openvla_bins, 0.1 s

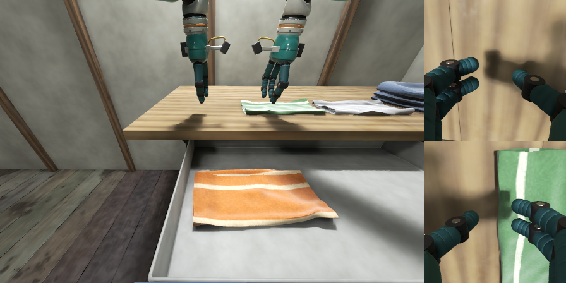R 179 -142 432, -6 82 57, -1 -57 82, 34, tips 0 -26 146, 12 25 147, -12 25 146. L -31 -143 432, 5 82 58, 0 58 -82, 34, tips 0 26 146, 12 -25 147, -12 -25 147. Base. Head 0 30. Camera 980, 0 -87 -50

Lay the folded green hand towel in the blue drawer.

128 128 128 128 128 128 69 128 128 128 128 128 128 128 128 128 128 128 128 128 128 128 70 128 128 128 128 128 128 128 128 128 128 119 128 128 128
